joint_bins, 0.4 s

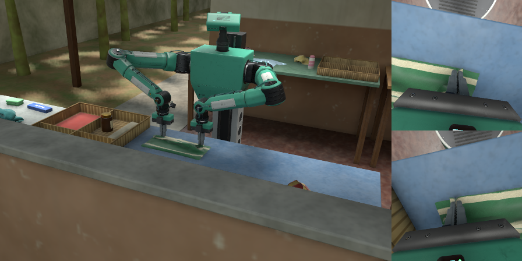R joints 103 43 -123 126 84 -65 81, 442 -180 20, 0 1 -100, 0 100 1, 3. L joints 95 24 -111 118 85 -71 93, 443 48 20, 0 0 -100, 0 100 0, 3. Torso joints 549. Base. Camera 2099 734 903, -84 -36 -41, -41 91 2

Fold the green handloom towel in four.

127 126 128 127 127 127 131 7 127 126 127 128 126 128 130 7 128 128 128 128
